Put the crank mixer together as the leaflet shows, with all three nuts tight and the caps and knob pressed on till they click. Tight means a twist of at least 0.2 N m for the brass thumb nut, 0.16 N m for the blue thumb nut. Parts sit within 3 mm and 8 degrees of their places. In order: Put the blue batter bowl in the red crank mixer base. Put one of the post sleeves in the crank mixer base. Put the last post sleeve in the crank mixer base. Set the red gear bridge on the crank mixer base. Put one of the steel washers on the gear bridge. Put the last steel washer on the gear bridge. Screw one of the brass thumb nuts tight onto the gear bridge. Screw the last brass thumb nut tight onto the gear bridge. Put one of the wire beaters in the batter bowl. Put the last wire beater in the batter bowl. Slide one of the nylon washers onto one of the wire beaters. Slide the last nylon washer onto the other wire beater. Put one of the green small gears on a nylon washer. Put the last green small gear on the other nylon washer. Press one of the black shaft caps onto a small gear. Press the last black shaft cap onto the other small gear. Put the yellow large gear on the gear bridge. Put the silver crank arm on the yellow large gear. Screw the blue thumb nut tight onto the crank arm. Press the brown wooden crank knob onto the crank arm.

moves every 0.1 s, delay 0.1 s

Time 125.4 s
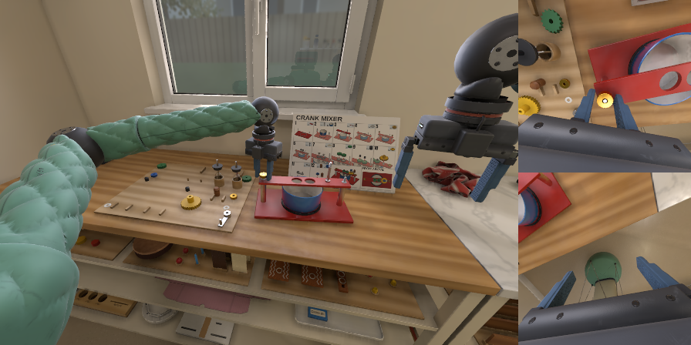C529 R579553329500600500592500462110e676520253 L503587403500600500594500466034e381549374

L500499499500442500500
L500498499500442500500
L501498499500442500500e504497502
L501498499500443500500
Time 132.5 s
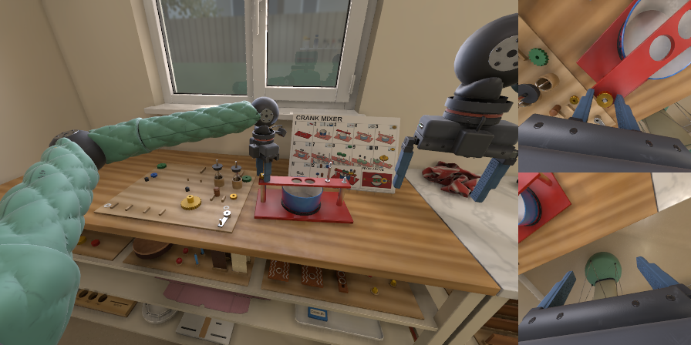C529 R579553329500600500592500462110e676520253 L503587403500600500548500412034e381551375

hold
hold
L500499499500487500500
L500498498501465500500e502496501
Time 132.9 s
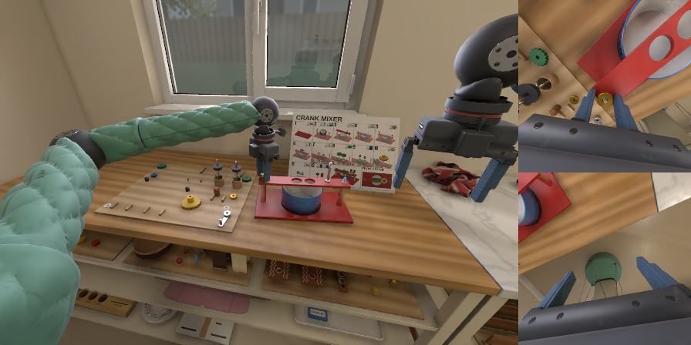C529 R579553329500600500592500462110e676520253 L503587403500600500554500416034e381551375

L500498498501449500500
L500497499500444500500
L500499499500442500500e504499502
L500499499500443500500
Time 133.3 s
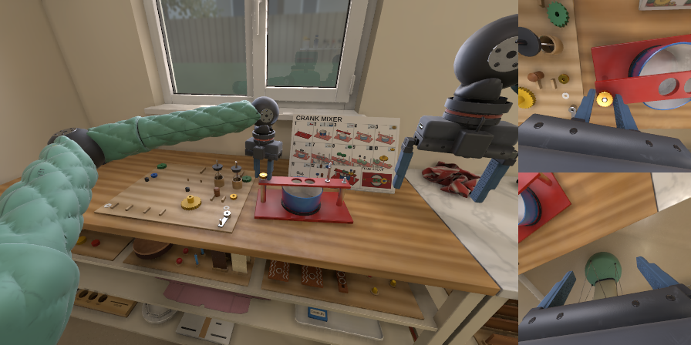C529 R579553329500600500592500462110e676520253 L503587403500600500597500477034e381549374

L500499499500443500500e505497502
L500498499500443500500
L500498499501442500500
L500499498500443500500e505497502
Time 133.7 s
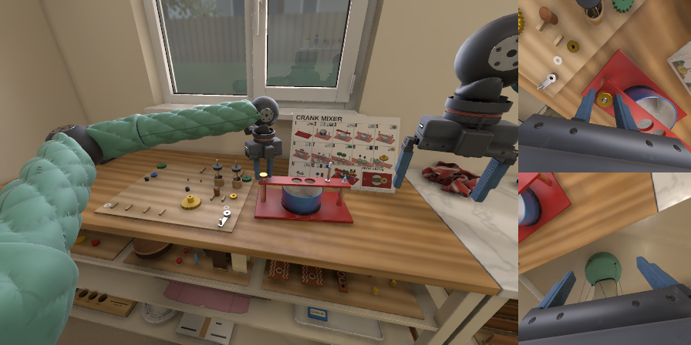C529 R579553329500600500592500462110e676520253 L503587403500600500584500554034e381547374

L500498499500442500500
L500498499500443500500
L500498499500442500500e504498502
L500498499500443500500
